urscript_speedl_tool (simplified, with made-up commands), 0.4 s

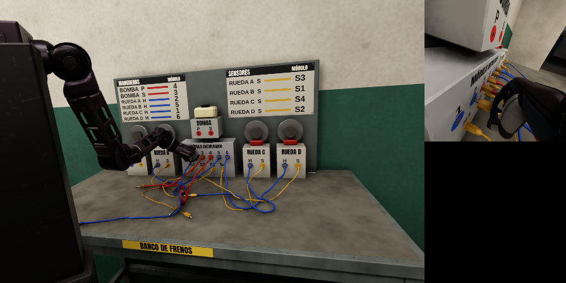R -111 331 1061, 22 89 40, 96 -11 -27, 1, tips 12 27 90, 16 43 91, 6 38 52, -9 36 47, -18 35 42. Base. Camera 423, -2 22 97, 100 7 0

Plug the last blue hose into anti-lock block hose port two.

speedl(in_tool([0.007, -0.001, 0.002, 0.00, 0.00, 0.00]), a=5)
rq_move(255)
set_thumb([0.000, 0.000, 0.000])
set_index([0.000, 0.000, 0.000])
set_middle([0.000, 0.000, 0.000])
set_ring([0.000, 0.000, 0.000])
set_little([0.000, 0.000, 0.000])
set_base([0.000, 0.000, 0.000])
